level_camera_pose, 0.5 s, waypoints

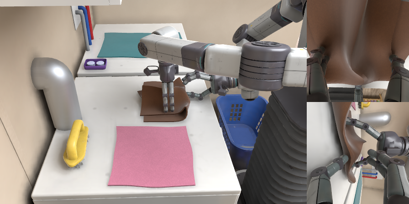R 130 571 836, -98 19 -1, -19 -98 0, 44, tips 0 -31 145, 12 30 146, -12 30 147. L 56 607 829, 7 100 -1, 0 1 100, 126, tips 0 81 142, 12 -80 144, -12 -75 146. Camera 631, 0 61 79, 100 0 0
R532643459402519499481402500044t500500500i500500500m500500500 L514652457507600499500501600126t500500500i500500500m500500500

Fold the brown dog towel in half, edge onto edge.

Rm500500499 L514652458507600499500501600126t500493504i500507503m500501500
